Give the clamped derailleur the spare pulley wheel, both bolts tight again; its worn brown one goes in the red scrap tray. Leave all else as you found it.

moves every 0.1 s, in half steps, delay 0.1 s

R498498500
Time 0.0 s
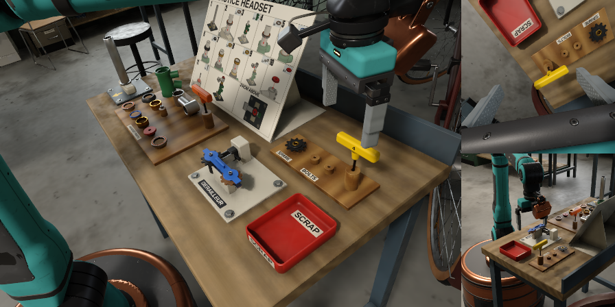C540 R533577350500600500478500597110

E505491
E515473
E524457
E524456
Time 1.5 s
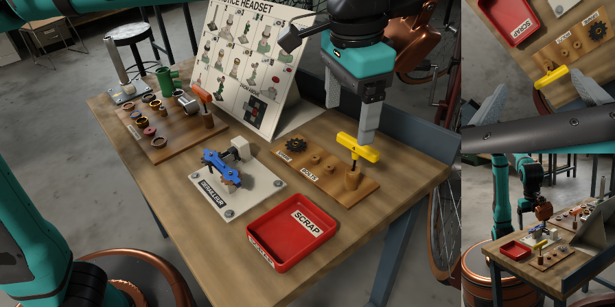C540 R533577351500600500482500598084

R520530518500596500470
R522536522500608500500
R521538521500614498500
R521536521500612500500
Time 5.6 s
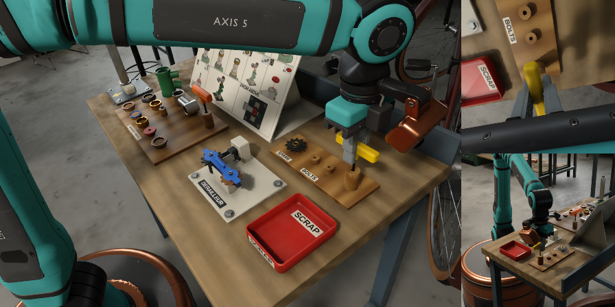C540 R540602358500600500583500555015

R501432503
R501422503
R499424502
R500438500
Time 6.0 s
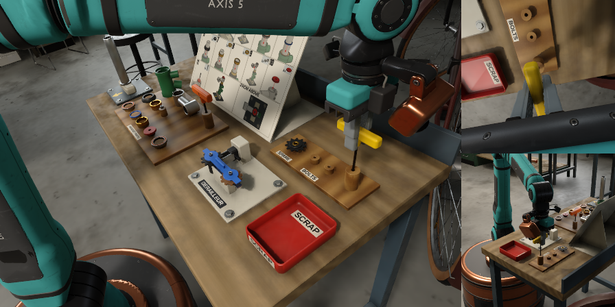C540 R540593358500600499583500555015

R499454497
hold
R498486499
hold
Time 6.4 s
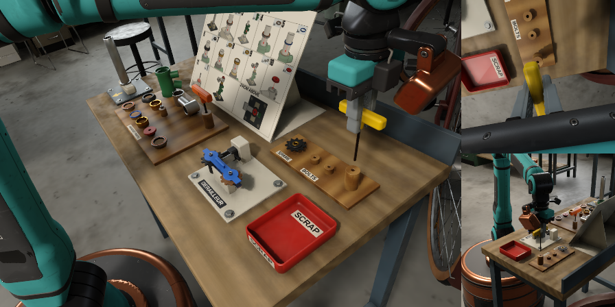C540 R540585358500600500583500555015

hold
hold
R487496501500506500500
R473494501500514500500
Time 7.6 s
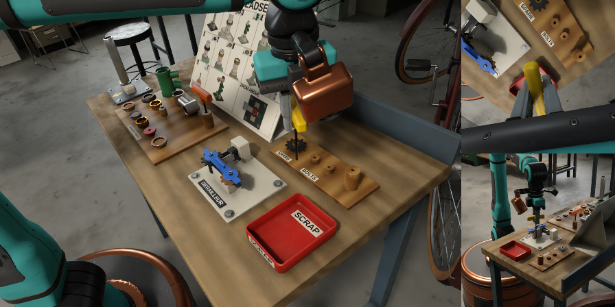C540 R512582359500600500600500506015

R376486506498564502500
R382488507498562500500
R397496505500552500500
R416504503500542500500
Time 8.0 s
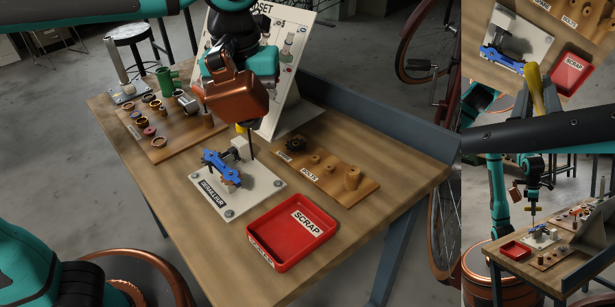C540 R492580360500600499596500471015

R444514502501528502500
R467518503
R486514502
R494508501500502500500
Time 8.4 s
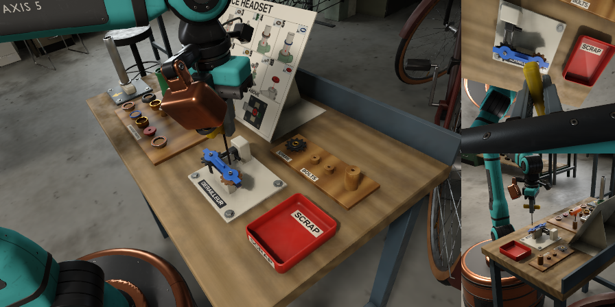C540 R483582360499600499590500456015

hold
hold
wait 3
R497502499
R496508497
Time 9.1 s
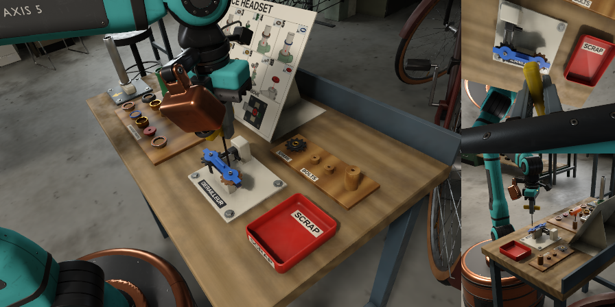C540 R483583361499600499590500456015

R496514497
R498516496
R498514496
R498512496
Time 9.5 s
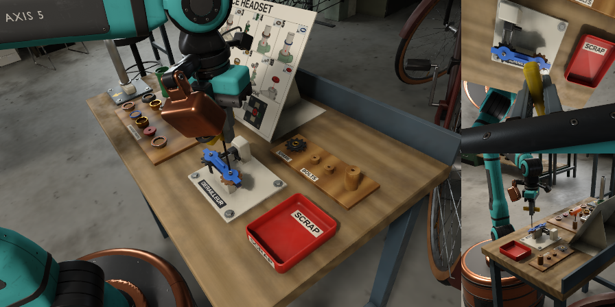C540 R483585360499600499590500456015

R499510498
R499510498
hold
hold
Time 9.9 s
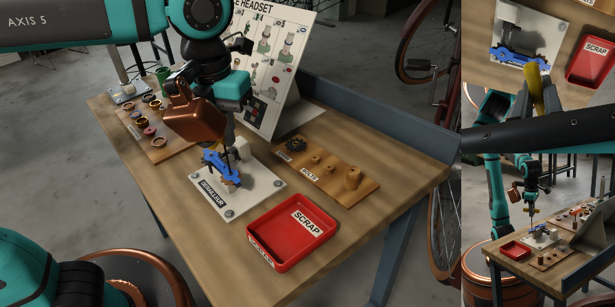C540 R483587360499600500590501456015

hold
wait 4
R499500498497474499500
R497500499497446499500
R497500497499410498500
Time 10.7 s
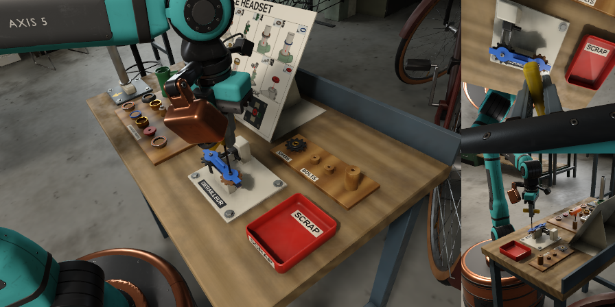C540 R483587360499600500591501458015

R497500497499384498500
R497500497500368498500
R498500498498362500500
R496500497498360500500
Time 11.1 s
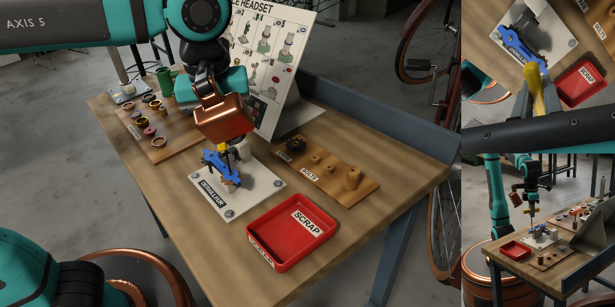C540 R483587360500600500599500513015

R497500497498358499500
R496500495499358497500
R497500495498358499500
R496498495499358498500
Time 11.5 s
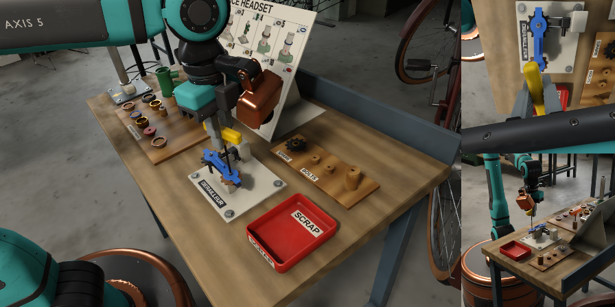C540 R483587360501600500561500579015

R498498496497358499500
R499498496498358499500
R498498496498360498500
R499498496500360500500
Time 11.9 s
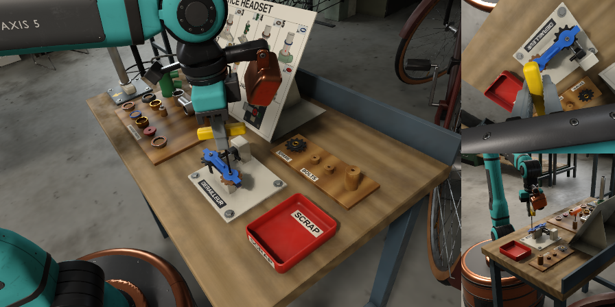C540 R482587360501600500486500599015

R499498496500358500500
R500498496498358499500
R500498494499358499500
R499498496499358498500
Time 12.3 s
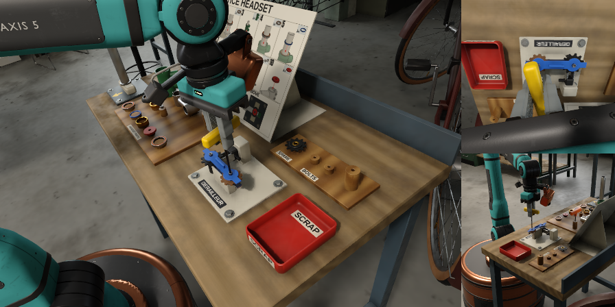C540 R482587360501600502420500560015

R501498497497358499500
R501498498498358499500
R500498498498358500500
R500498498498358500500
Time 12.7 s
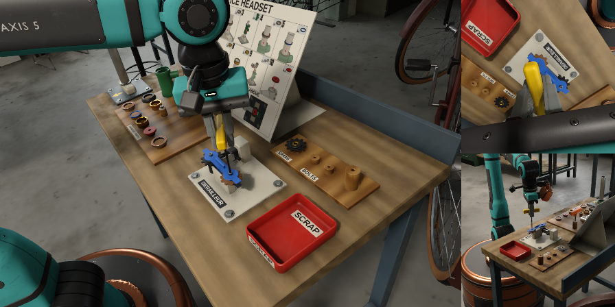C540 R483587359500600502401501486015

R498500499498360499500
R498498499497360498500
R499498499497362500500
R499498498497376500500
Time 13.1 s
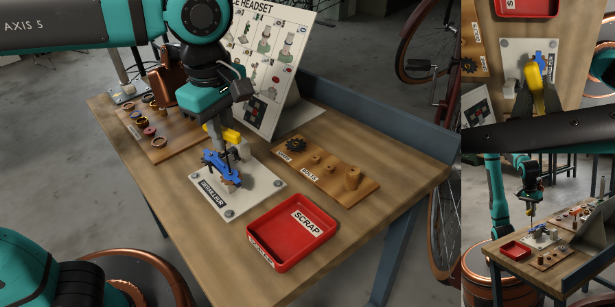C540 R483587359499600502440502420015

R499496498498398501500
R498486501498436499500
R496474502498472500500
R492464508498516500500
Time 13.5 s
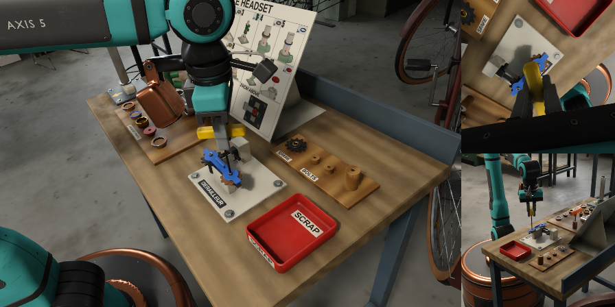C540 R483587360499600502496502400015

R488466514498554500500
R480476522498588500500
R477484527500610498500
R475488533500624500500
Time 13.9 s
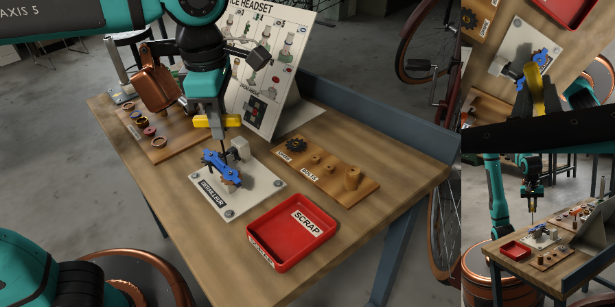C540 R482582361499600500476500403015

R475490534502630499500
R476490537502634499500
R474490536501634499500
R473490535503634500500
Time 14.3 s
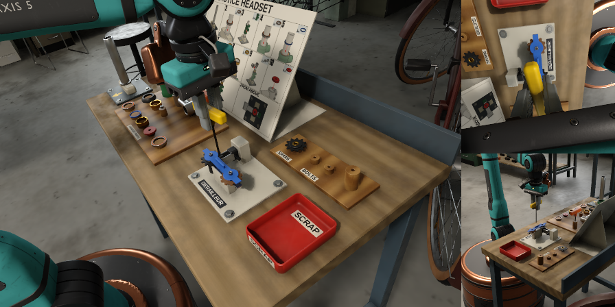C540 R478581367500600500419500442015

R473490534503632499500
R476496531502622500500
R478504525502604500500
R484512518502574500500
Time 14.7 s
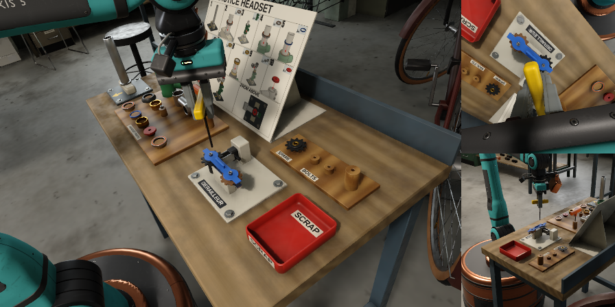C540 R474580373501600501401500511015

R490518509502544499500
R493516505500522500500
R496510502
hold
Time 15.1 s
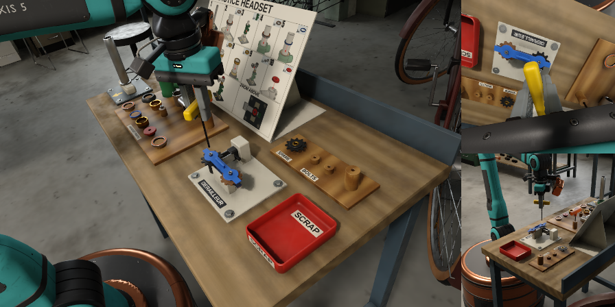C540 R472582375501600501410500543015

hold
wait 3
R498502501
R499508503
R501512502
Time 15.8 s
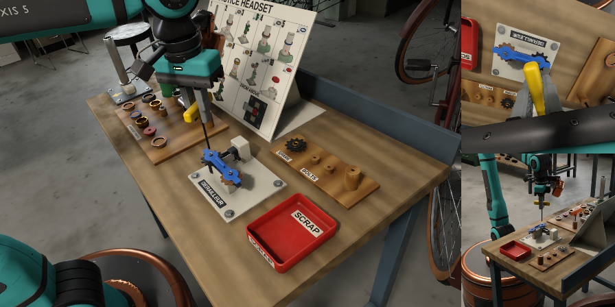C540 R472583375501600501410500544015

R501512502
R498512501
R497510499
R497510499
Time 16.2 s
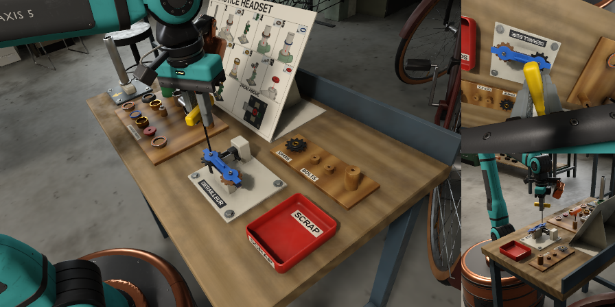C540 R472585376500600501410500544015

R496510497
R497508499
hold
hold
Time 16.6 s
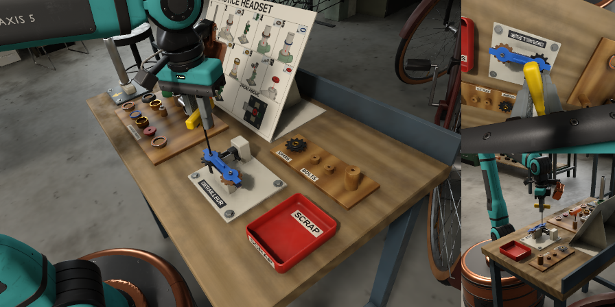C540 R472587375500600501410500544015

hold
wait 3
R499498498502474499500
R499498498502444499500
R499498498501408497500
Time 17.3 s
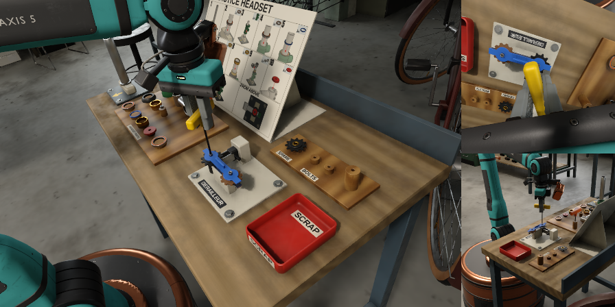C540 R472587375500600501409500542015

R500498500499384498500
R500498500500370498500
R500500502500362500500
R500500500500360500500
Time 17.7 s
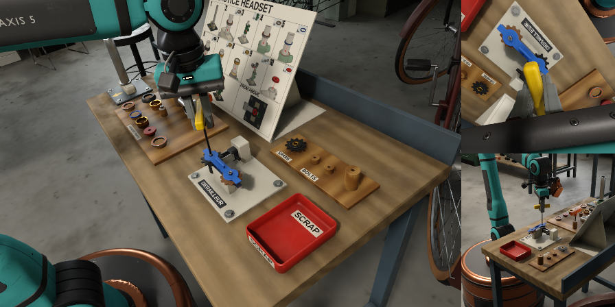C540 R472587375500600502401500486015

R500498500500362500500
R502498501500378500500
R501498501500398500500
R501498502500434500500
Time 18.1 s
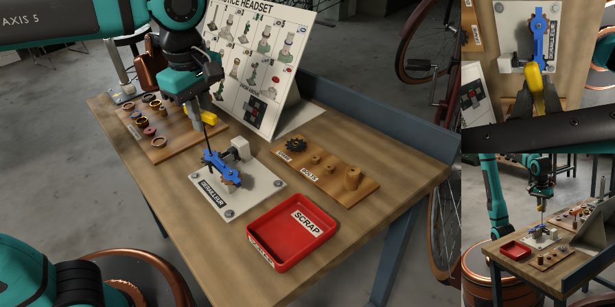C540 R472587375499600501438500421015

R498498501499464498500
hold
hold
hold
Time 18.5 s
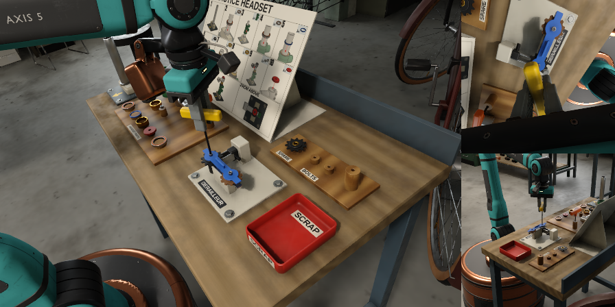C540 R473587376498600500464500407015

hold
R500486500500502500500
R502472499500506500500
R512460498500524500500
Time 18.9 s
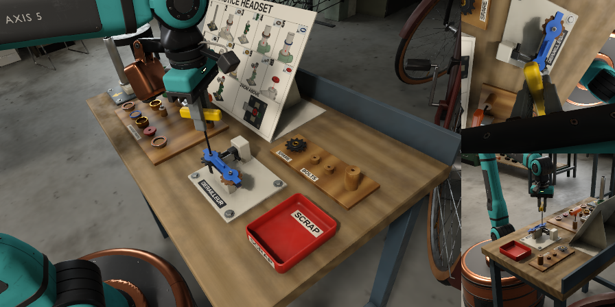C540 R473587376498600500464500407015

R525460492499546498500
R543472488500574500500
R556484482499596498500
R565494482499610498500
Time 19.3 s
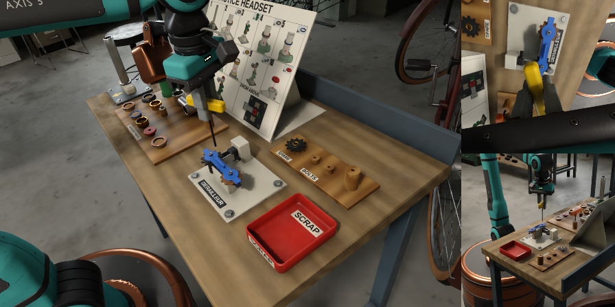C540 R477581375499600501439500420015

R568498480497618500500
R571500481498620499500
R572502479498620499500
R574500478499620497500
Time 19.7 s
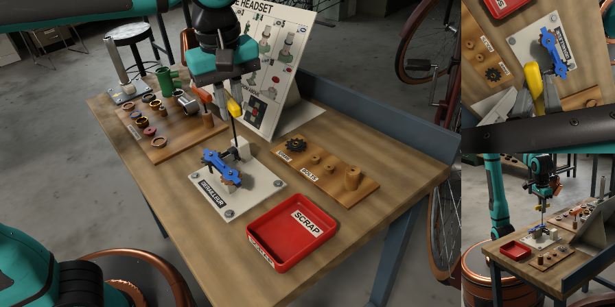C540 R489581372499600500404499474015

R575498477498622498500
R574498477498622498500
R573500478498622498500
R573500479497622499500
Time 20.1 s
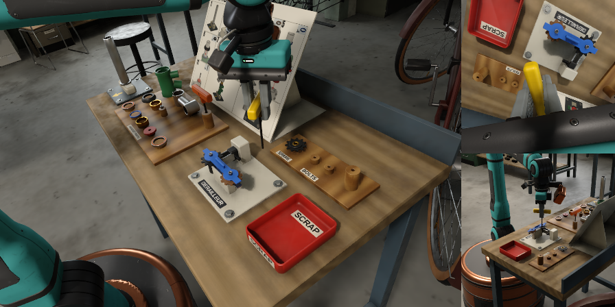C540 R501581368499600500409499541015

R573500480499622498500
R573498480499620498500
R575498478498620496500
R576498479498620496500
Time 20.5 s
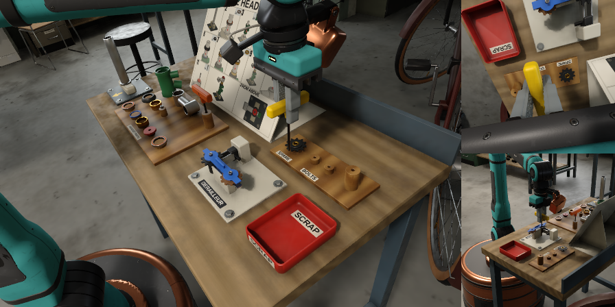C540 R513582365499600500455500589015

R575500479499622497500
R577498478498622498500
R575498477500622498500
R574498477499618496500
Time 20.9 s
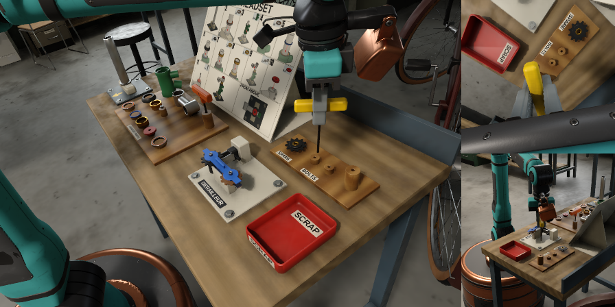C540 R526582362500600499521501598015

R571502478499612496500
R558512482498596496500
R547524486499576498500
R527530491499550499500
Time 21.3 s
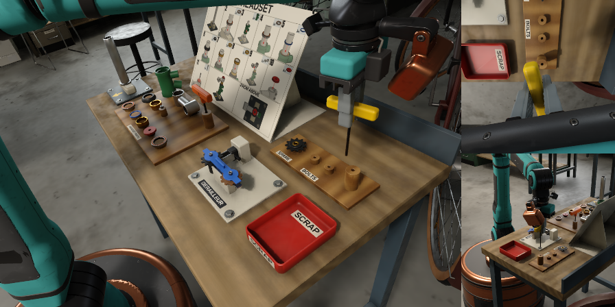C540 R537583358501600499573500568015

R514530496
R504518498501512498500
hold
R498502499
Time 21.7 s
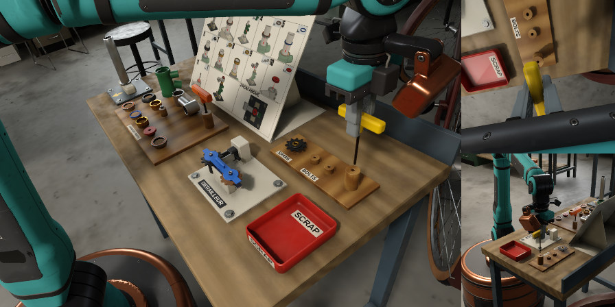C540 R540587357501600498583500555015

R497500501500500500500
R497498501
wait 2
R497502501
R496506502
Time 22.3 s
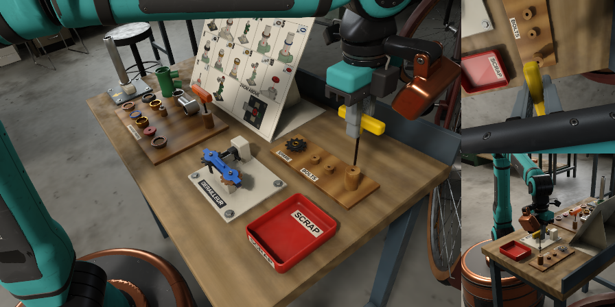C540 R540588357501600499583500555015

R495510504
R493512503
R496512499
R498510499
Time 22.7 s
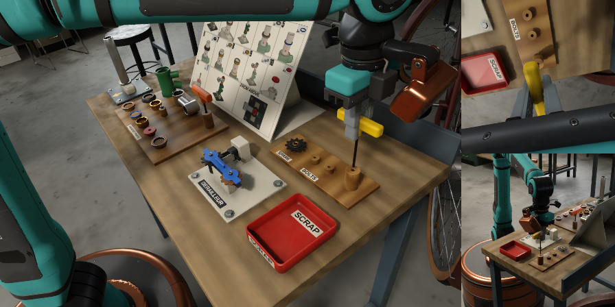C540 R539590358501600499583500555015

R498510499
R498510499
R498508499
hold
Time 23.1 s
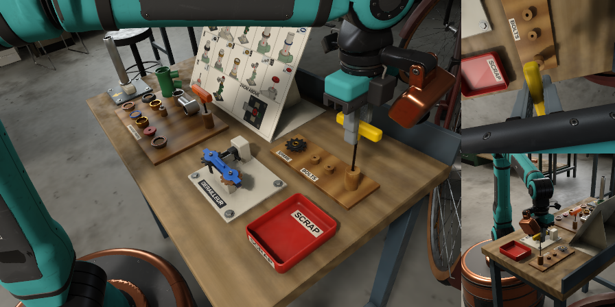C540 R539592358501600499583500555015

hold
hold
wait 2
R497502501
R497506501
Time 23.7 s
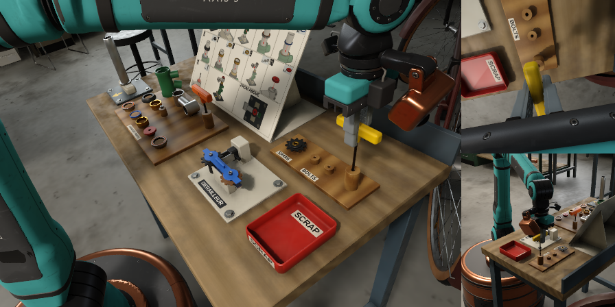C540 R539592358501600499583500555015

R497510501
R497510501
R497510501
R497510501
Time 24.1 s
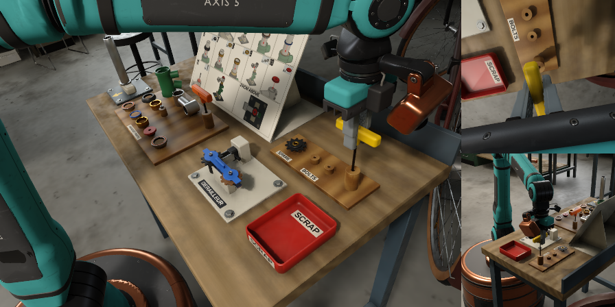C540 R539594358501600499583500555015

R497512501
R497514501
R497514501
R497512501
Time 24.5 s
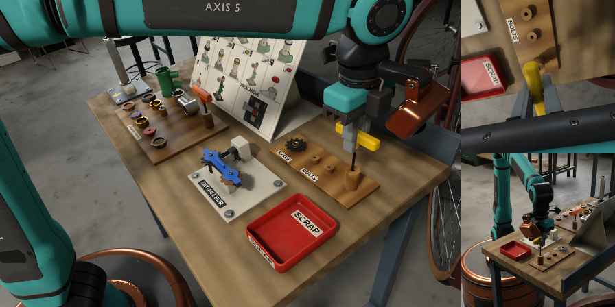C540 R539597358501600499583500555015

R497512501
R497512501
R497512501
R497510501
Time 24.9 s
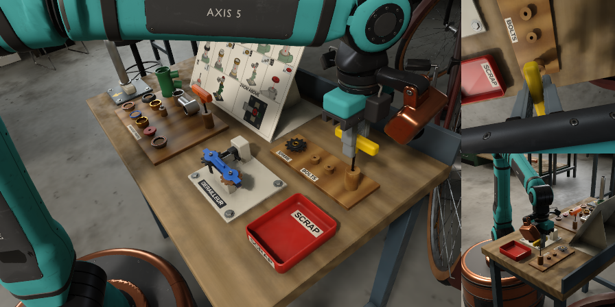C540 R539599358502600498583500555015

R498510499
R497510501
R499512502
R499510502
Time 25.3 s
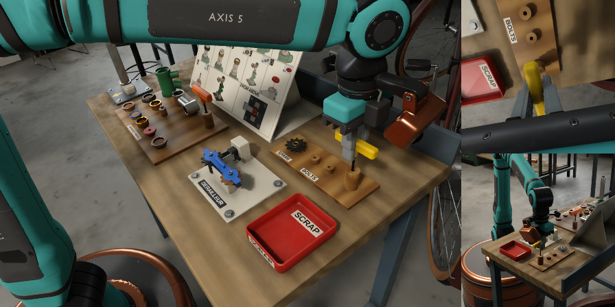C540 R539601358501600499583500555015

hold
hold
hold
hold
R497498501500500500521
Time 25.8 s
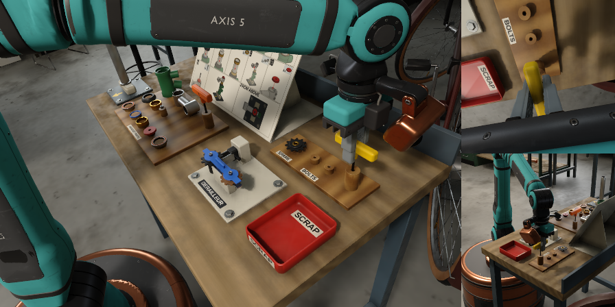C540 R539602358501600499583500555015

hold
hold
R498498499
R498490499
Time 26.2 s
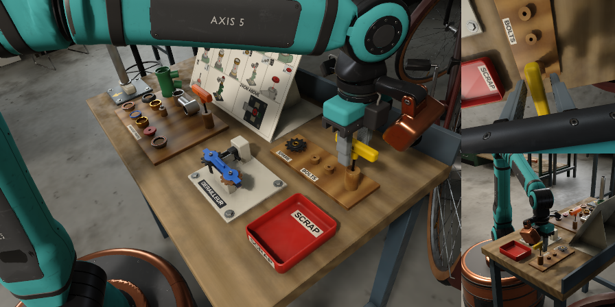C540 R539602358501600499583500555036

R498478499
R496456499500502500500
R487432501500508500500
R470430502500524500479
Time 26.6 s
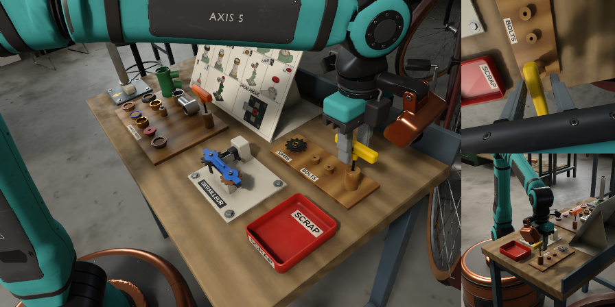C540 R539600358501600499584500555036

R443448503501546498500
R416474503503566499500
R396492505503582499500
R387500502502592501500
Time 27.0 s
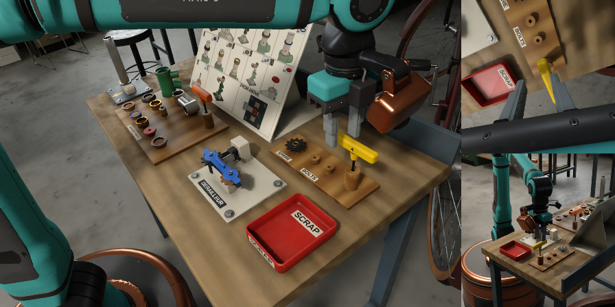C540 R532591358501600499593499537036

R384502502502596501500
R383504501502598502500
R382502503502598502500
R381504504502598502500
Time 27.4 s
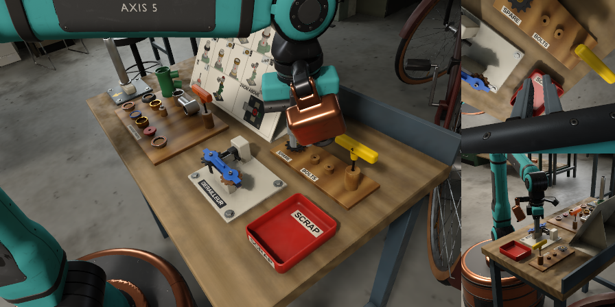C540 R514592359501600499599499485015

R380506504501598502500
R385508504501594502500
R393510504501588502500
R413524503501572502500
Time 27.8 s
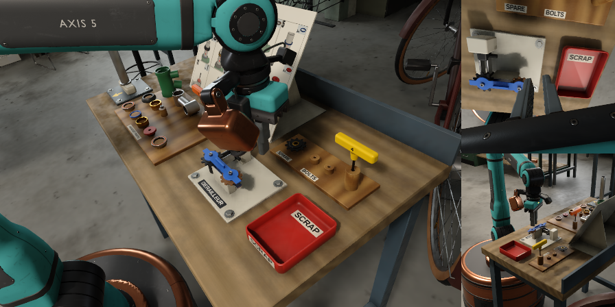C540 R495593360501600500576499436015

R438548502501550501500
R463560502502528501500
R482556503
R492538502500506500500
